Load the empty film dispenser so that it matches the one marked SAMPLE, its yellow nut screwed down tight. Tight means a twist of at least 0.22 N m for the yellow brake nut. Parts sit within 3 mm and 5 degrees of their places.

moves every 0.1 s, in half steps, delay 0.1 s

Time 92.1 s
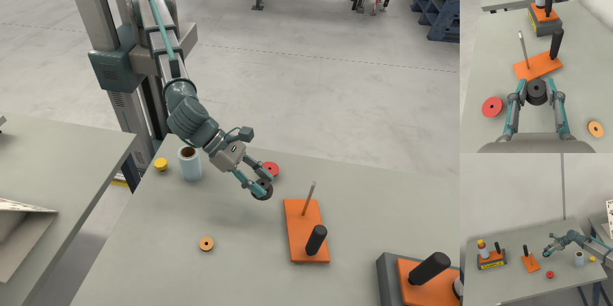C547 R518629350572557461452500412035e467598395

R576408506498536499500
R569426505498526499500
R559444505498518499500
R544468503
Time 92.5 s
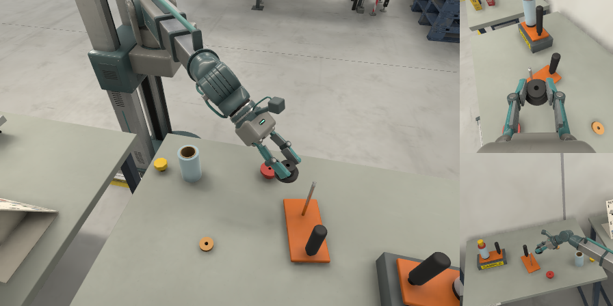C547 R530614351564557448437500422035e482585403

R531486503
R519498503
R510502501
hold
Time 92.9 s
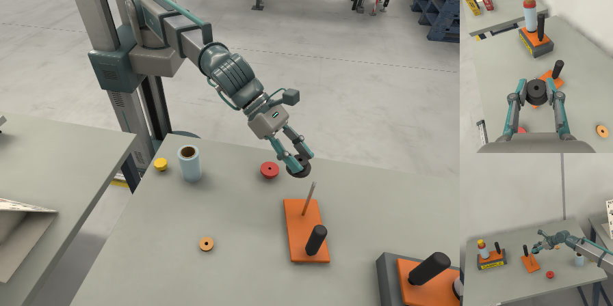C547 R535611351562557446435500424035e489582404

hold
hold
R509500492
R520500483
R533500473
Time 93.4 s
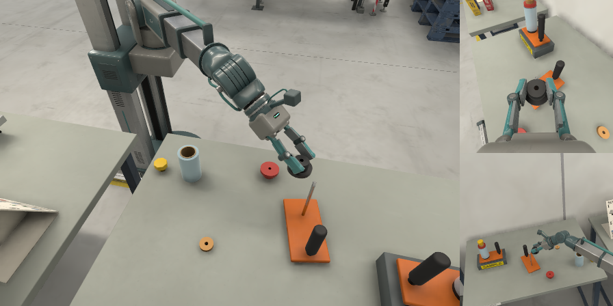C547 R536611351563557446435500424035e489582404

R538502467
R536504470
R528508476
R517510486
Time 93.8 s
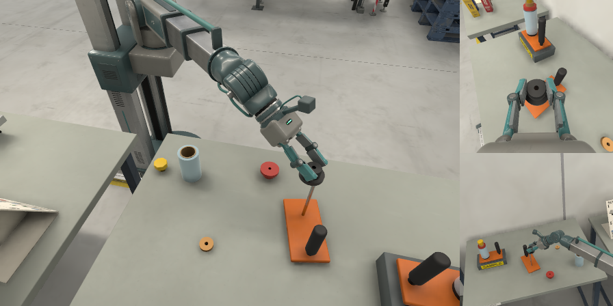C547 R542612346563557446435500424035e494582399

R509514492
R503516497
R501520498
R500528500
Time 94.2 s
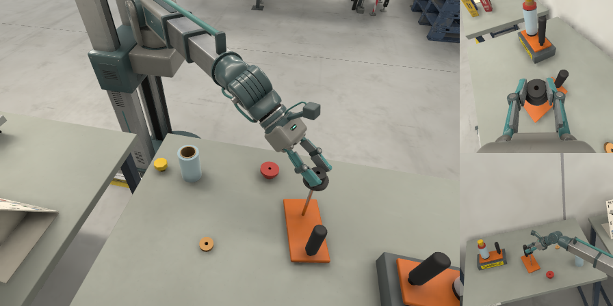C547 R544614344563557446435500424035e497584397

R500540500
R500560500
R500578500
R500592500
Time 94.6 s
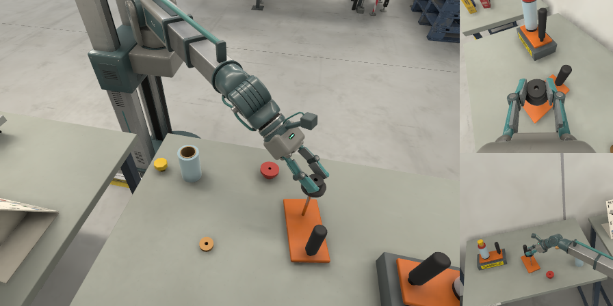C547 R544621344563557446435500424035e497589397

R500600500
R500598500
R500590500
R500578500
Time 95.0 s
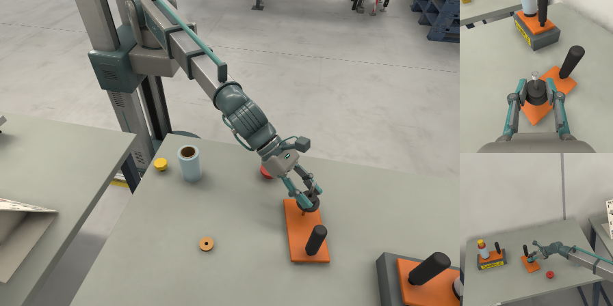C547 R544637344563556446435500424035e497603397

R500564500
R500546500
R500534500
R500518500
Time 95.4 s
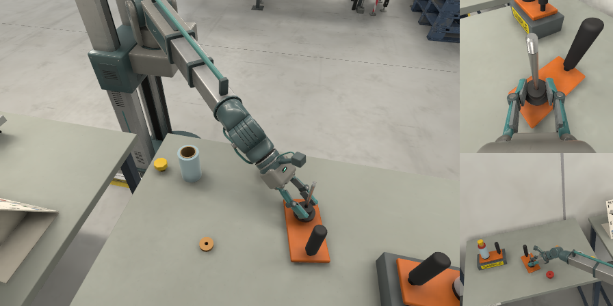C547 R544648344563557446435500424035e497613397

hold
hold
hold
R500502500500500500518
hold
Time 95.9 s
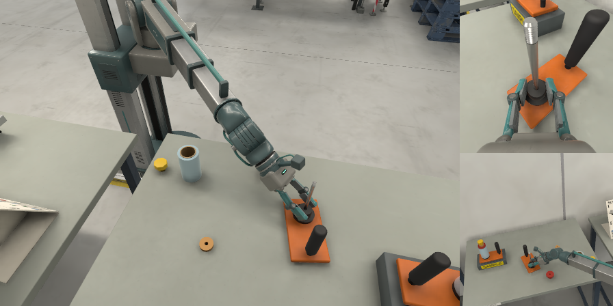C547 R544649344563557446435500424035e497615397

hold
hold
hold
hold
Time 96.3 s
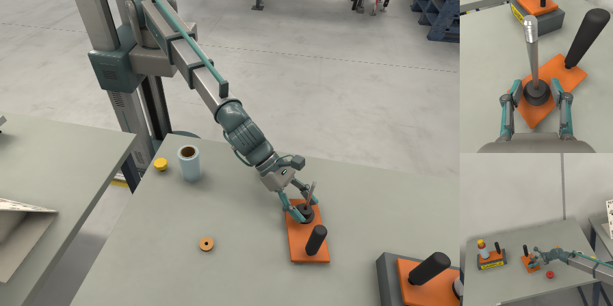C547 R544649344563557446435500424053e497615397

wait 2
R487492510
R471486522
R444474539502502501500
R419466552502504501500
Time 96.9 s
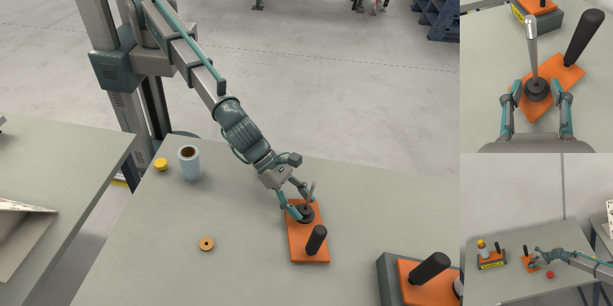C547 R541648346563557446435500424053e495614398

R400460560502506501500
R390458562502508501509
R384458560502508501500
R383460558502508501517
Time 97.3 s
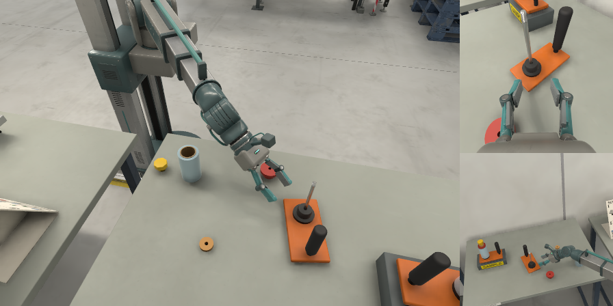C547 R525642356560558445432500426053e483608409

R381460557502508501500
R381462554502510501514
R381462554502510501500
R381462554502510501509
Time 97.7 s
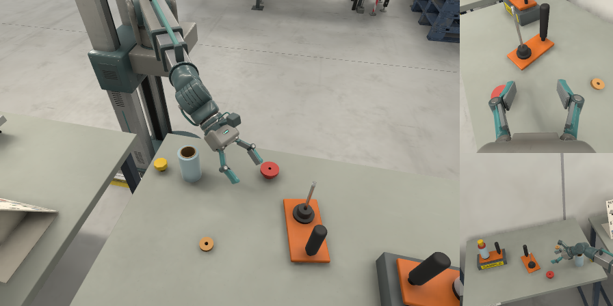C547 R506635366557558442429500430078e467602420

R380464556500510503500
R378466554500510503500
R382470553500508503500
R387474551502508501500
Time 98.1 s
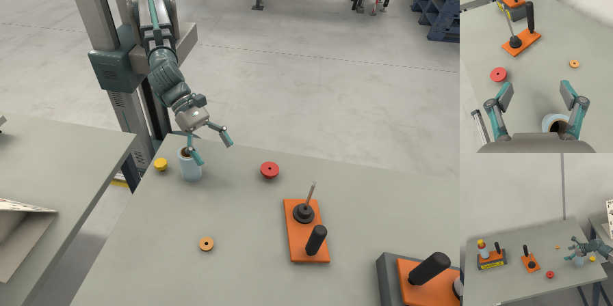C547 R486629375553559439425500434084e451597432

R402484545
R420492540
R443500528
R460502519
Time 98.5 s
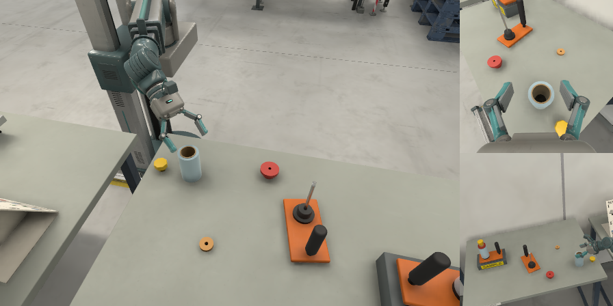C547 R470626382552560438423500436084e438594441

hold
hold
hold
R500502500
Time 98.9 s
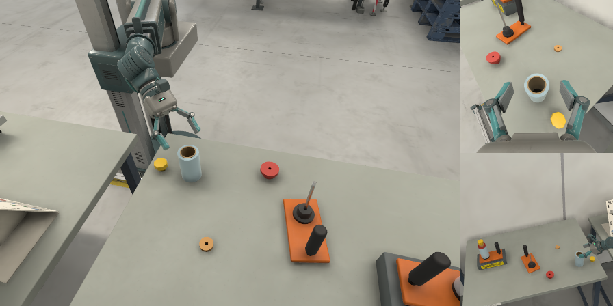C547 R466626384551560438423500436084e434594444

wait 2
R505514494
R512530486
R518550479
R521562476
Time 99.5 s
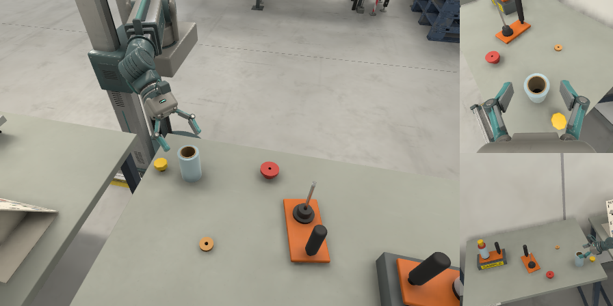C547 R467628383551560438423500436084e435596443

R517566480
R512560486
R506548492
R504534495
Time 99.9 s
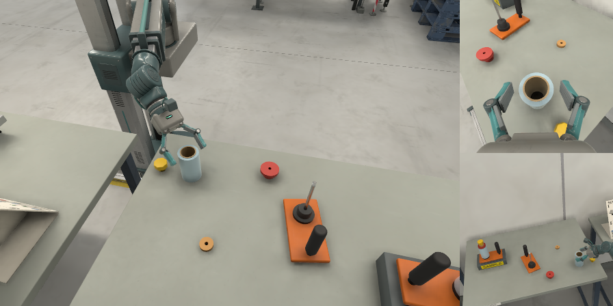C547 R470639380551560438423500436084e437604440

R501520498
hold
hold
R500500500500500500466
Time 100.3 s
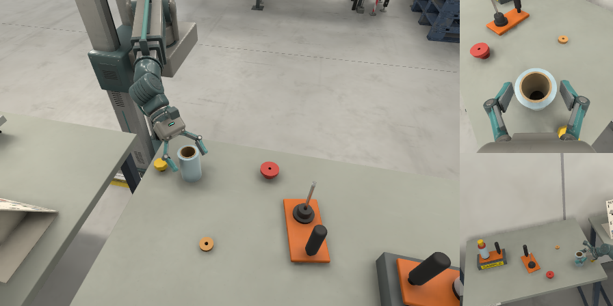C547 R470643379551560438423500436084e437607439

hold
hold
hold
hold
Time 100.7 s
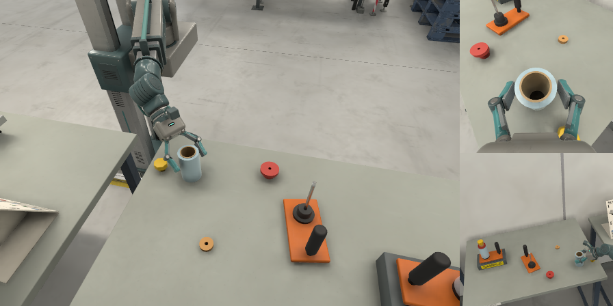C547 R470643379551560438423500436071e437608439

hold
hold
hold
R505484497500500500492
R516466493
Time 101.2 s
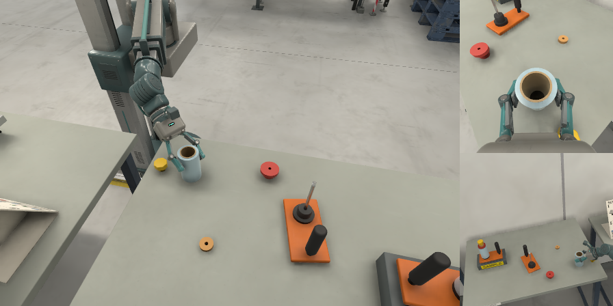C547 R470643379551560438423500436056e437607439

R540442481500498500500
R564426470500496500500
R587420458500494500500
R601420454500492500500
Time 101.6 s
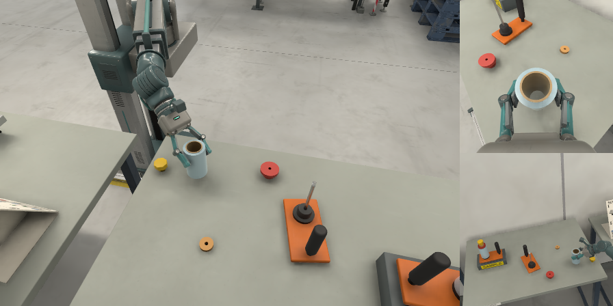C547 R477634376552560439424500435056e441601436

R608426450498492499500
R611430449498492499500
R613432449498490499500
R613434449500490500500
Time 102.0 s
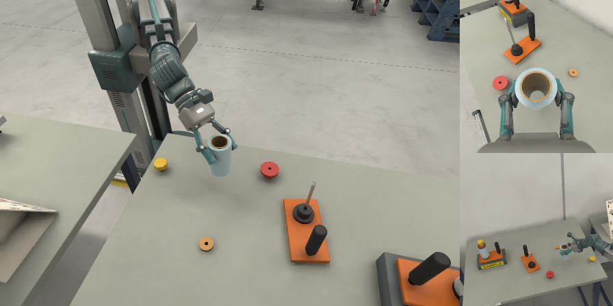C547 R494622368554560441427500432056e455591426

R615436448501490498500
R615438448501490498500
R616440449500490497500
R615442448498490499500
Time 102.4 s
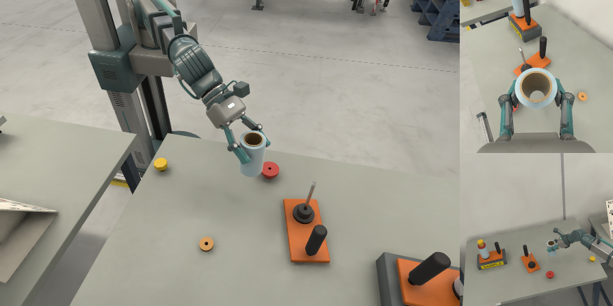C547 R513612359558560445431500428056e470582415

R613446449498492499500
R611452449500494500500
R598464455500496500500
R583476463
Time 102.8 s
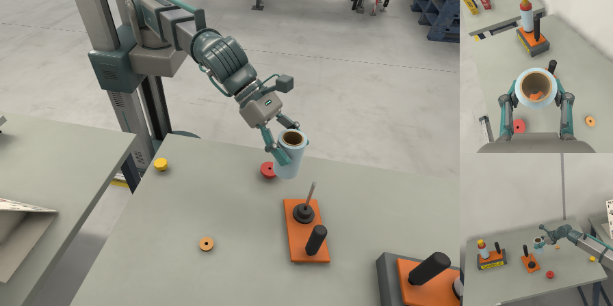C547 R532603350560560447434500425056e485574404

R560488472
R541496482
hold
R508500496
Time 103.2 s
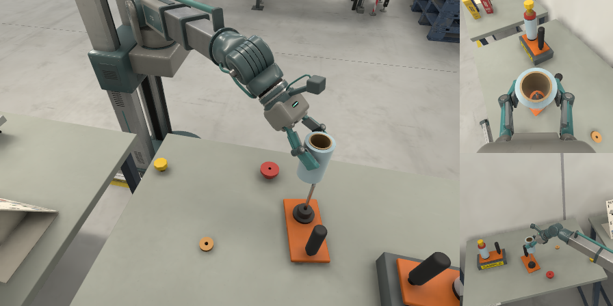C547 R542601346561560448435500424056e496571398

hold
hold
R504504495
R511512491
R513528488
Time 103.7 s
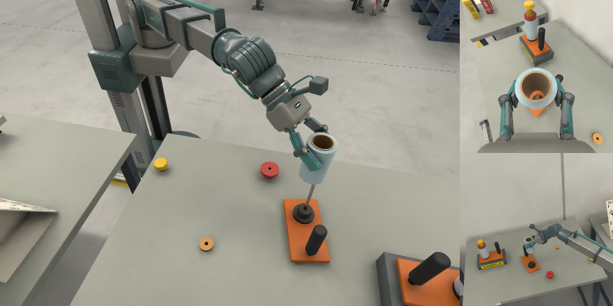C547 R543601345561560448435500424056e497571397

R513542490
R508558494
R504570498
R500582500
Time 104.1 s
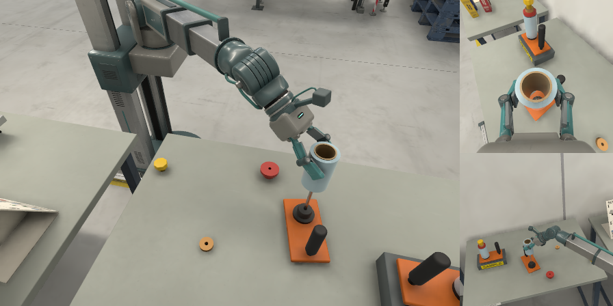C547 R545607343561560448435500424056e499576395

R500590500
R499592502
R500588500
R499576502
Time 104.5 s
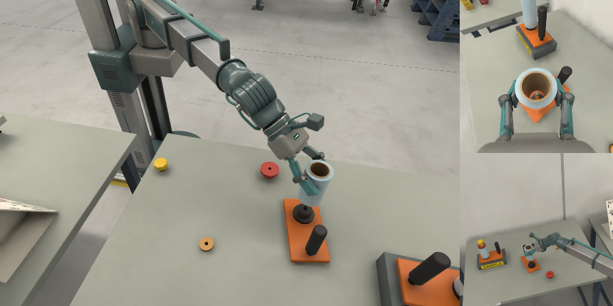C547 R545621343561560448435500424056e499589395

R500564500
R499552502
R500542500
R499530502
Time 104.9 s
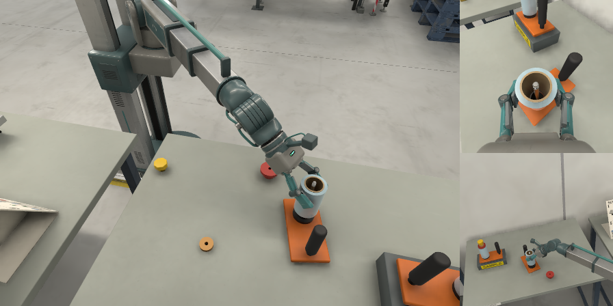C547 R545633343561560448435500424056e499599395

R500522500
R500512500
hold
hold
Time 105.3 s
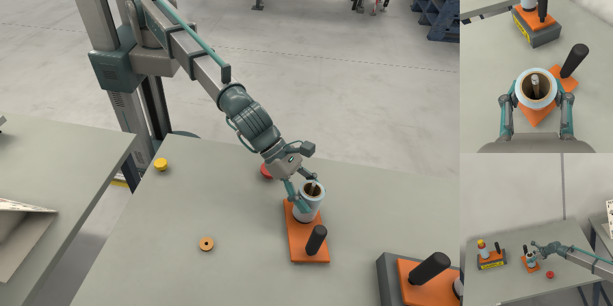C547 R545637343561560448435500424056e499603395

R500502500500500500518
hold
hold
hold
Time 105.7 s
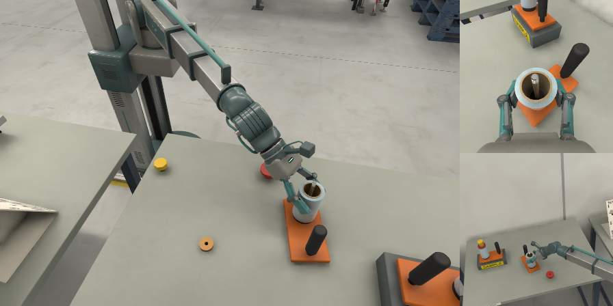C547 R545638343561560448435500424063e499603395

hold
hold
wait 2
R487492512
R472486526
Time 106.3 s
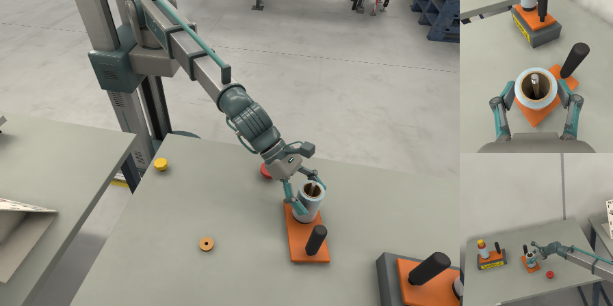C547 R545638343561560448435500424074e499603395

R452480551500498500500
R438482573498498499503
R433494598
R434508612498498499504
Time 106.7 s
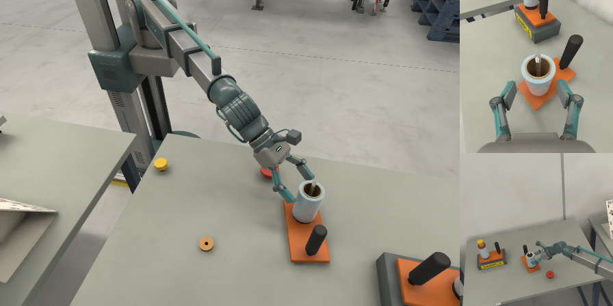C547 R537635352561559448435500424074e493601402

R444520620498498499500
R449528617
R456526605498498499500
R463524587
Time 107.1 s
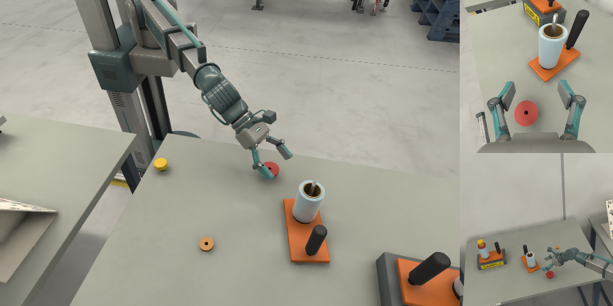C547 R528638371562558448436500423078e482603421

R471518562
R479512540
hold
R495502509
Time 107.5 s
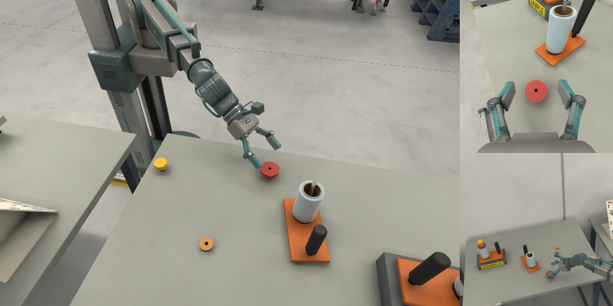C547 R523641382563558448436500423078e477606433

hold
hold
hold
R508512494
R515526489
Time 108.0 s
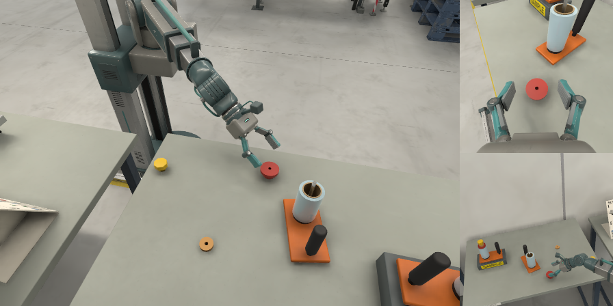C547 R523641382563558448436500423078e476606434

R517542486
R515550489
R509546492
R504536495
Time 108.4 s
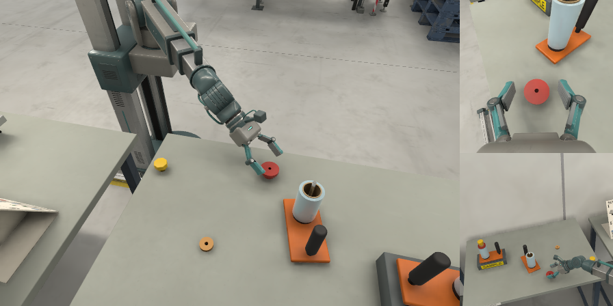C547 R525647380563558448436500423078e478611432

R501522498
hold
hold
R500500500500500500468
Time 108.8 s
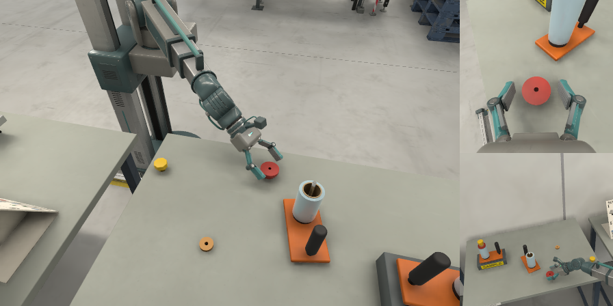C547 R526651380563558448436500423078e479615432

hold
hold
hold
hold
hold
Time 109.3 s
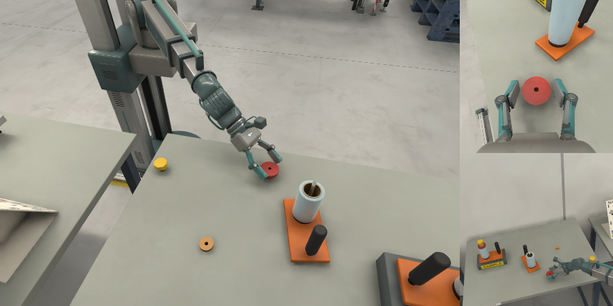C547 R526651380563558448436500423057e479615432

hold
hold
R500500500500500500492
hold
hold
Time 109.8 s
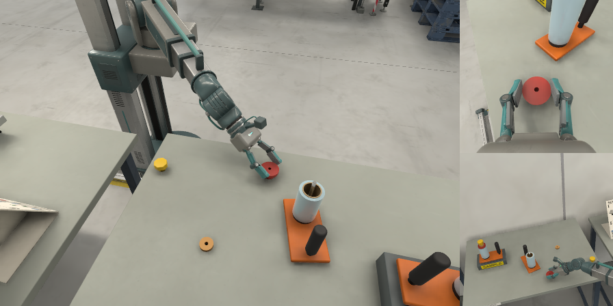C547 R526651380563558448436500423052e479615432

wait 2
R501484498
R502466494
R504436483
R507412470
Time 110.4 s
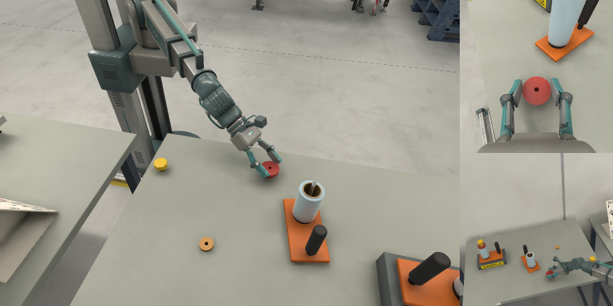C547 R526649380563558448436500423052e479613431

R510396454
R514390443500502500500
R517390433
R520392430
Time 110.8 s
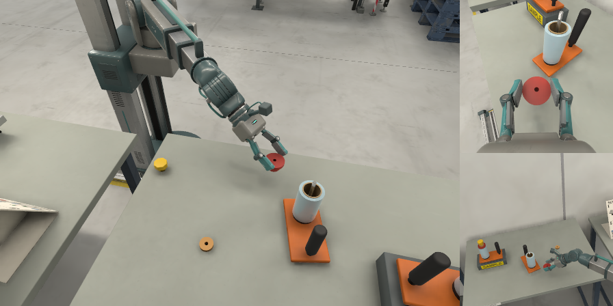C547 R527634373562558448436500423052e481600425

R518398432
R517408436
R515426445
R513446451498502499500
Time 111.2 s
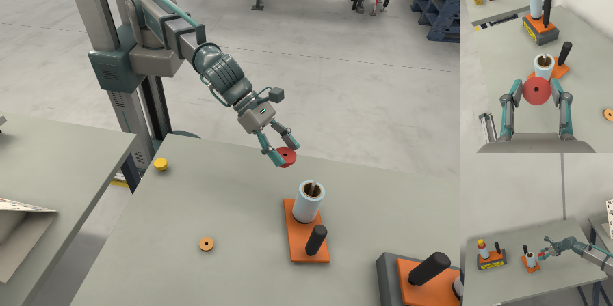C547 R530617362562559448436500423052e484586414

R511468462
R508486472
R504496483500500500500
hold
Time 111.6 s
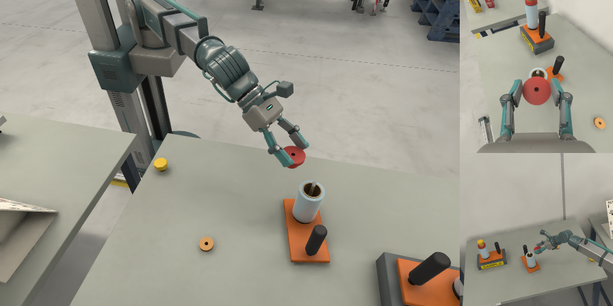C547 R532610355562558447435500424052e486580408

hold
hold
hold
R515500489
R528500476
